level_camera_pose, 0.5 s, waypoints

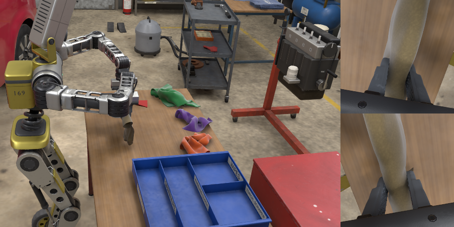R -147 963 1681, -4 99 13, 97 1 23, 31. L -176 961 1805, 3 99 -13, -97 0 -23, 26. Base. Camera 1130, 4 49 87, 100 -7 0
R463741670496599513597501523031 L456740701503599487403500477026 B500500500

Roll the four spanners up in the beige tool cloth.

R460740670496599514598500522026 L452740700503599486403500477021
